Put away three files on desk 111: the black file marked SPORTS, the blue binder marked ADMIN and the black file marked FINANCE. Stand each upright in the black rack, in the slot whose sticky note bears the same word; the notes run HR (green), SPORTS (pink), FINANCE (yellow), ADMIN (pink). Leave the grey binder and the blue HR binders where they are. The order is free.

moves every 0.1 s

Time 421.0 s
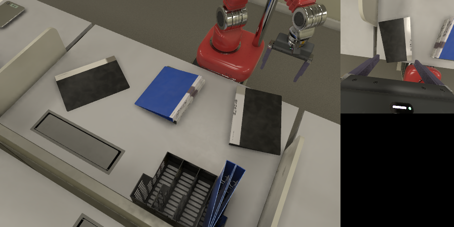C559 R616718432500600501412499547128

R500499500
R499505495
R496515487501499501500
R492532474502497502500
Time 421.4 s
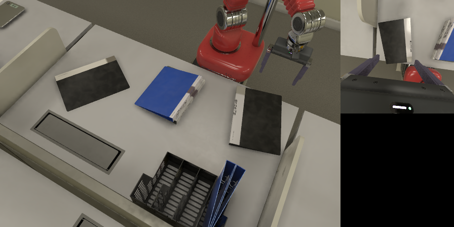C559 R615722428499600502412498547128

R488547461503495503500
R485558453502494503500
R483562450501493502500
R483563451499493501500
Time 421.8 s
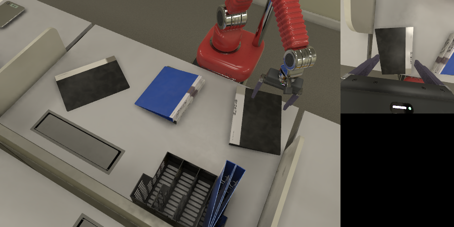C559 R610746410496600505408494539128

R484565451498493500500
R486565453498492500500
R488566454498491501500
R492556463498491502500
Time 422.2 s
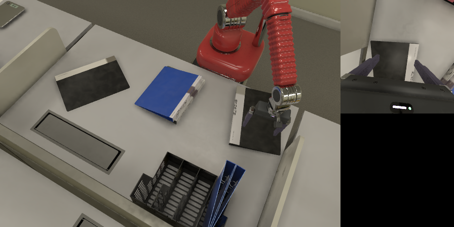C559 R605772392495600504404494528128

R496541475498493502500
R499523486498495501500
R500511493498497501500
R500503497
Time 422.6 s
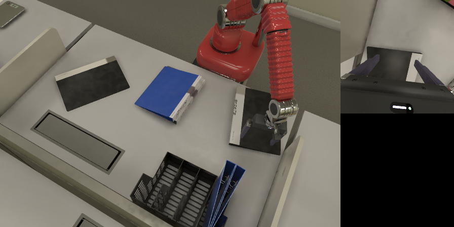C559 R604782387493600502403492522128

hold
hold
hold
hold
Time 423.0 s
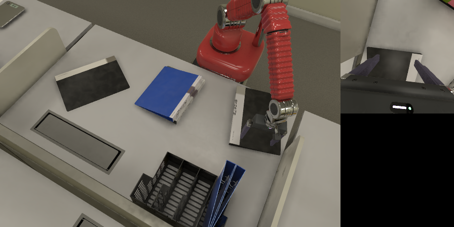C559 R604782386493600502403492522128

hold
R500497501
hold
R501497501
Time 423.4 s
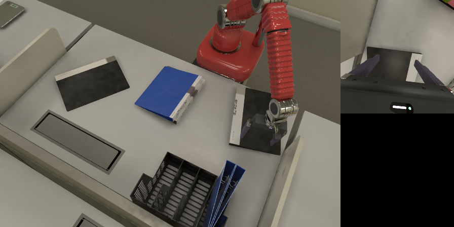C559 R604781387493600502403492522128

hold
hold
hold
R501506499
